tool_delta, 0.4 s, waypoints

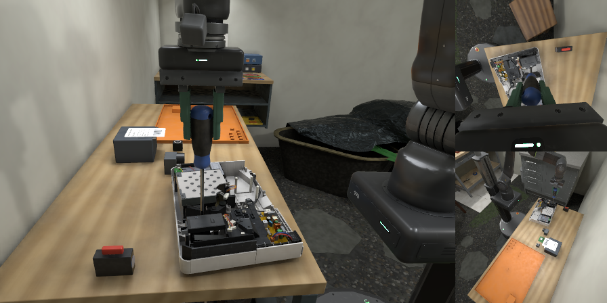R -33 146 398, 1 100 1, -100 1 -8, 33. Camera 379, 2 41 91, 100 -5 0

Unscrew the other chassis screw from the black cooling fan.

R500499500500501601467
